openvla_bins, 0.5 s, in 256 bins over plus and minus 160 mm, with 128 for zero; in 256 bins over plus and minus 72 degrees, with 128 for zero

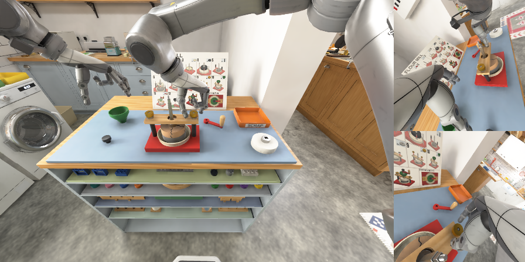R -12 -67 458, -1 78 63, 91 -26 33, 26, tips 14 22 134, 17 80 135, 7 47 80, -11 43 72. L -299 -115 444, 0 77 64, -77 41 -49, 104, tips 9 10 133, 25 -112 135, 7 -113 135, -11 -43 71. Camera 384, 0 -77 -63

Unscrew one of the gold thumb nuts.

129 129 128 128 128 128 63 128 128 128 128 128 128 128 128 128 128 128 128 128 128 127 128 128 128 255 128 128 128 128 128 128 128 128 128 128 128 128
